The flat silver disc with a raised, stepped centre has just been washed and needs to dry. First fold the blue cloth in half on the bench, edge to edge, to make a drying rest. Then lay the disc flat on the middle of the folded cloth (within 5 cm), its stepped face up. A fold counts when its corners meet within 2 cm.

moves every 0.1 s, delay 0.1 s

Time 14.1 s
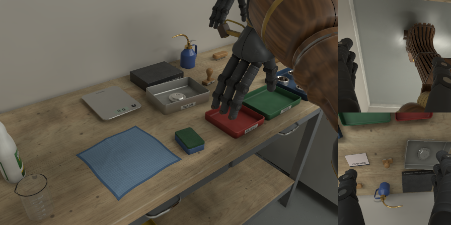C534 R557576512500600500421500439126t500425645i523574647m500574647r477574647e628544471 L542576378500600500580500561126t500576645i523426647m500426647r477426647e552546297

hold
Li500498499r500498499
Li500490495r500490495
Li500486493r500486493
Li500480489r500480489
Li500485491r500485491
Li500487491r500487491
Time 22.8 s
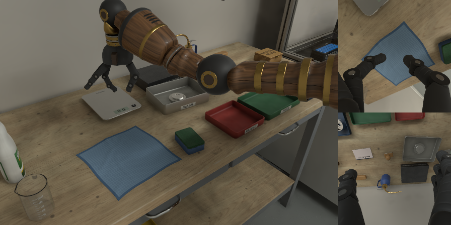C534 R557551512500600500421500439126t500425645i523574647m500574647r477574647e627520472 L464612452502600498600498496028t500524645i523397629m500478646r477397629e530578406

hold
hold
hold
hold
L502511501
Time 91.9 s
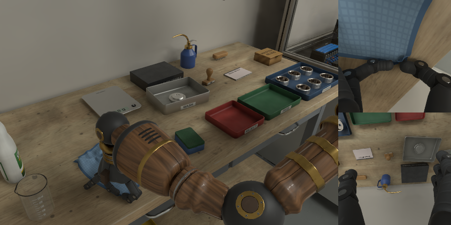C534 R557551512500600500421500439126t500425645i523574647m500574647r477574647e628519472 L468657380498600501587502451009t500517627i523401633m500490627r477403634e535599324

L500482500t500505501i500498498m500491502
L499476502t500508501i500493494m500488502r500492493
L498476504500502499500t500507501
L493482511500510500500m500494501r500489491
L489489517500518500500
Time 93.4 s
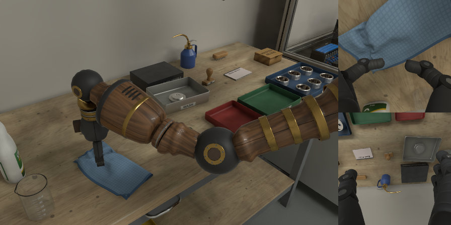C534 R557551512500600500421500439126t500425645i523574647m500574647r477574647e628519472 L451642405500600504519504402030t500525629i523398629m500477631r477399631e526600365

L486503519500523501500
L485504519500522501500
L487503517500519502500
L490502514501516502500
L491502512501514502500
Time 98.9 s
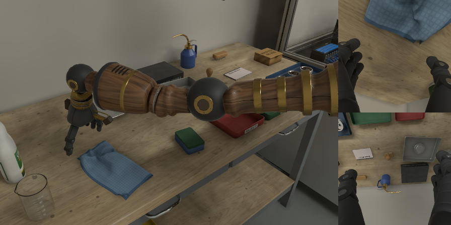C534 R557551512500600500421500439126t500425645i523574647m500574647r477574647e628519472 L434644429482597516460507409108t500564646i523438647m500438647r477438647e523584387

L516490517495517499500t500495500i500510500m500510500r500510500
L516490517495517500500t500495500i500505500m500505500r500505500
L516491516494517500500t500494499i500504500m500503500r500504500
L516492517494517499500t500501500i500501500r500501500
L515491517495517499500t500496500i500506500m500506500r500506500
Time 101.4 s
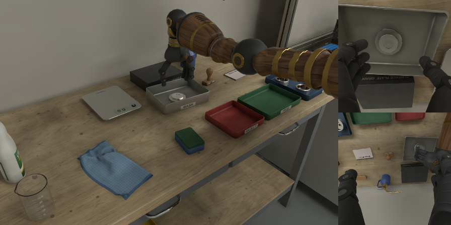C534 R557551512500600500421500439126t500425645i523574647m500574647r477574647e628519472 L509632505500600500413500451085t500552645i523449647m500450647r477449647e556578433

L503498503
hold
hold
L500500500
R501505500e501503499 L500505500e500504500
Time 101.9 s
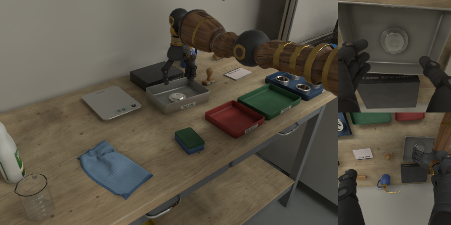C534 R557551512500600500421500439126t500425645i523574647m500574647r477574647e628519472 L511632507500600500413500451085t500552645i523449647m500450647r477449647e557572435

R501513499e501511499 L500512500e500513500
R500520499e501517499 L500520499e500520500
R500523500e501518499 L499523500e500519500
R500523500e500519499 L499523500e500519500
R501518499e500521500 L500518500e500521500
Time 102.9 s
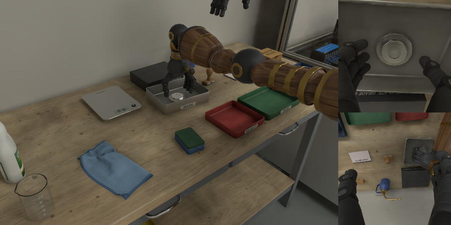C534 R557564512500600500421500439126t500425645i523574647m500574647r477574647e628532471 L511646507500600500413500451085t500552645i523449647m500450647r477449647e557586435

hold
L500506500
L499513500
L499515499
L499513499501500501500
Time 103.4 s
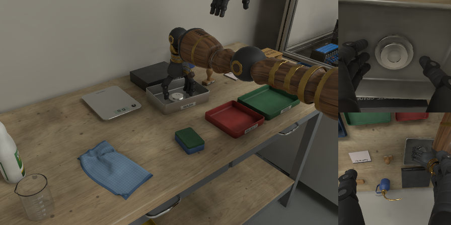C534 R557564512500600500421500439126t500425645i523574647m500574647r477574647e628533472 L511650507500600500413500451085t500552645i523449647m500450647r477449647e557584435

L499508500
hold
hold
Lt500495500i500505500m500504500r500504500
Lm500505500r500505500
R500500500 Li500505500m500505500r500505500
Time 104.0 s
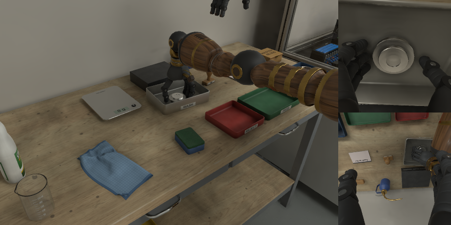C534 R557564512500600500421500439126t500425645i523574647m500574647r477574647e628533472 L510652507500600501413500451082t500550645i523450646m500451647r477451647e557586435

Li500506500m500505500r500505500
Lt500498500m500505500r500505500
Li500506500m500505500r500505500
Lt500497500i500506500m500505500r500505500
Lt500497500m500501500r500505500
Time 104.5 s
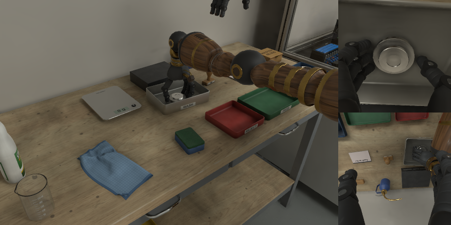C534 R557564512500600500421500439126t500425645i523574647m500574647r477574647e628533472 L510652507500600501413500451074t500547645i523455646m500455646r477458647e557586435

Lt500496500i500505500r500505500
Lt500495500i500505500m500499500r500505500
Lt500495500i500505500r500505500
Lt500500501i500505500r500505500
Lt500501500i500505501r500501500
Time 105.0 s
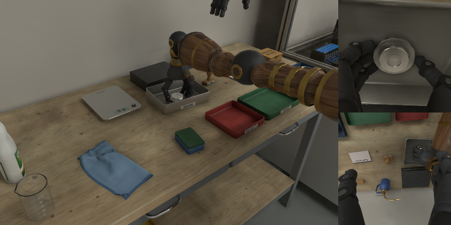C534 R557564512500600500421500439126t500425645i523574647m500574647r477574647e628533472 L510652507500600501413500451070t500544645i523462646m500456646r477464647e557586435

Li500505501
Lr500499500
Li500505500
hold
Li500505500
Lt500496500i500502500m500502500r500502500
Lt500488499i500506499m500506500r500506499
Lt500480498i500510499m500510500r500510499
Lt500479497i500511498m500511499r500510498
Lt500479496i500513498m500512499r500512498
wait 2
R500498500e501496499 L500499500m500512499e500496500
R500491500e501490499 L500493500e500490500
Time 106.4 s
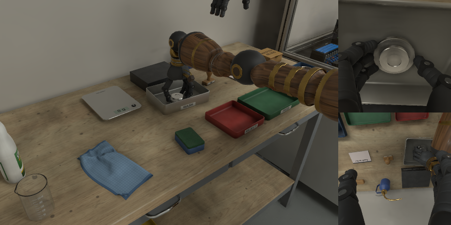C534 R557564512500600500421500439126t500425645i523574647m500574647r477574647e628533472 L510652507500600501413500451066t500542645i523464646m500458646r477465646e557586435

R500483499e500483500 L500484500e500483500
R501477499e498486503 L500475500e500481500
R501473499e496492505 L501471499e500484499
R501475500e498487503 L501474499e500482500
R500478500e500480501 L500477500e500478500
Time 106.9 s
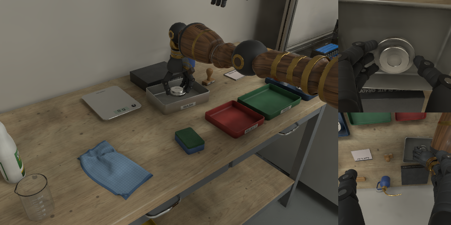C534 R557555512500600500421500439126t500425645i523574647m500574647r477574647e627527472 L510643507499600501413500451066t500542645i523465646m500458646r477465646e557579435

R500481500e501474498 L500481500e500476500
R500487499e504469495 L501487499e499477501
L501494499
hold
hold
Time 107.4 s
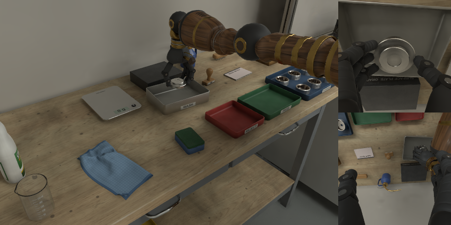C534 R557546512500600500421500439126t500425645i523574647m500574647r477574647e628514471 L510634507499600501413500451066t500542645i523465646m500458646r477465646e557568435

hold
hold
L498498494500497500500
L495497487500495500500
L493499483500494500500
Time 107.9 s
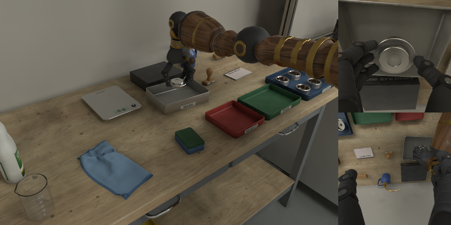C534 R557547512500600500421500439126t500425645i523574647m500574647r477574647e628514471 L510634507499600501414500449066t500542645i523465646m500458646r477465646e557572434

L491499482500493500500
L487498472500489499500
L483496461500485499500
L480497455499483500500
L479496454499482500500
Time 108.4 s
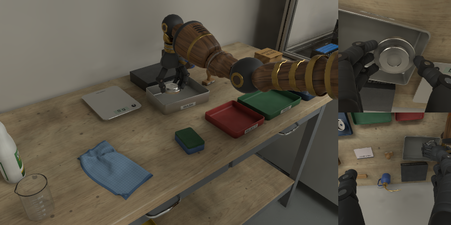C534 R557547512500600500421500439126t500425645i523574647m500574647r477574647e628514471 L503634493500600501425501434066t500542645i523465646m500458646r477465646e555591425

L479497454500481500500
L479498455501481500500
L479500454503483502500
L479501452505483505500
L479502451504483504500
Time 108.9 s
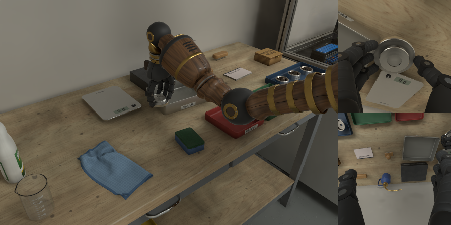C534 R557547512500600500421500439126t500425645i523574647m500574647r477574647e628514471 L491633467497600503452501412066t500542645i523465646m500458646r477465646e548604407

L478502452502484501500
L478502453500484499500
L478503453499483498500
L477503453498483496500
L477503452497483495500
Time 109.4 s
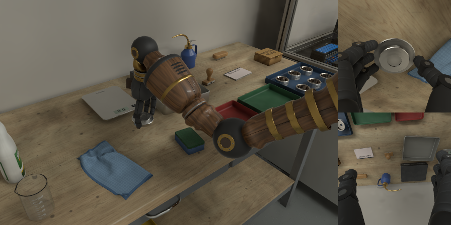C534 R557547512500600500421500439126t500425645i523574647m500574647r477574647e628514471 L479635441493600505482504402066t500542645i523465646m500458646r477465646e539610383

L478502452498483496500
L478502452498483497500
L478503453499484498500
L480504456500485499500
L485510468500489500500
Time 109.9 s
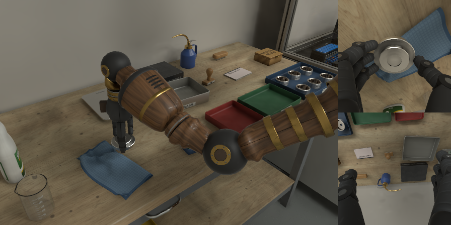C534 R557547512500600500421500439126t500425645i523574647m500574647r477574647e628514471 L466637414500600500515500401066t500542645i523465646m500458646r477465646e531604364

L492517482499493500500
L497522493
L500522499
L501517500
L500512499
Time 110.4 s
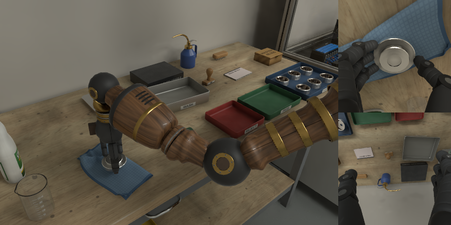C534 R557546512500600500421500439126t500425645i523574647m500574647r477574647e628514471 L461645405500600500527500404066t500542645i523465646m500458646r477465646e531604358

L500510499
L501509500
hold
hold
L500499500
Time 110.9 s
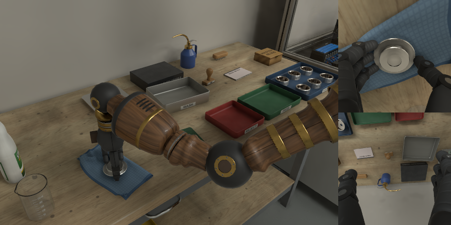C534 R557546512500600500421500439126t500425645i523574647m500574647r477574647e628514471 L461652405500600499527499404066t500542645i523465646m500458646r477465646e532606358

hold
hold
L501499500501500500500i500512498
Lt500487499i500505500m500507500r500505500
Lt500501501i500493501m500497501r500492501
Lt500510500i500485500m500491500r500484500
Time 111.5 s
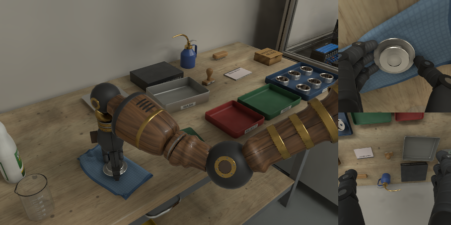C534 R557547512500600500421500439126t500425645i523574647m500574647r477574647e628514471 L461652405500600500527500404067t500542645i523464647m500457647r477465647e532606358

Lt500512500i500484500m500491500r500483500
L500500500t500512499i500488499m500493499r500488499
Lt500506500i500495500r500495500
Lt500502500m500499500r500499500
hold
hold
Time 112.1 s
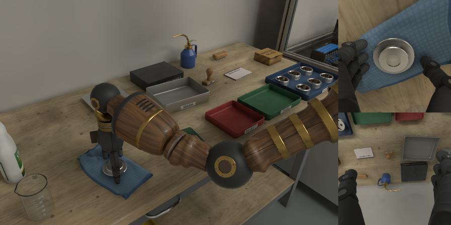C534 R557547512500600500421500439126t500425645i523574647m500574647r477574647e628514471 L461652405500600500527500404088t500554645i523448647m500448647r477448647e532606358

hold
L500487500
L500475500
L499468501
L498465503
L495460506
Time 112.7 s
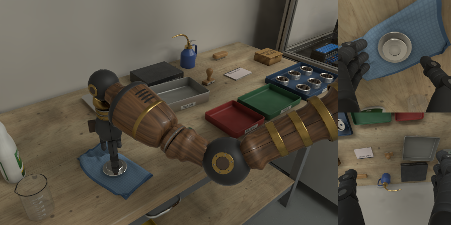C534 R557546512500600500421500439126t500425645i523574647m500574647r477574647e628514471 L461641405500600500527500404088t500554645i523448647m500448647r477448647e531603358

L493457510
L494463510501500503500
L495472507502500505500
L497484503501500504500
hold
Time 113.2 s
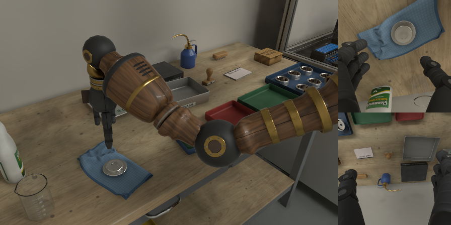C534 R557547512500600500421500439126t500425645i523574647m500574647r477574647e628514471 L458623410495600502527503404088t500554645i523448647m500448647r477448647e526596363

hold
hold
hold
hold
hold
hold
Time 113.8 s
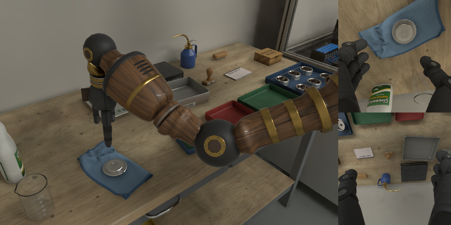C534 R557547512500600500421500439126t500425645i523574647m500574647r477574647e628514471 L458622410495600502526504404088t500554645i523448647m500448647r477448647e526596363

hold
hold
hold
hold
hold
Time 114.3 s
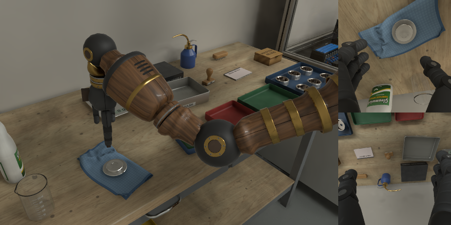C534 R557547512500600500421500439126t500425645i523574647m500574647r477574647e628514471 L458622410495600502526504404088t500554645i523448647m500448647r477448647e526596363

hold
hold
hold
hold
hold
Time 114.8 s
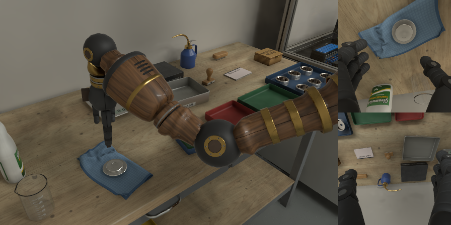C534 R557546512500600500421500439126t500425645i523574647m500574647r477574647e628514471 L458622410495600502526504404088t500554645i523448647m500448647r477448647e526596363

done
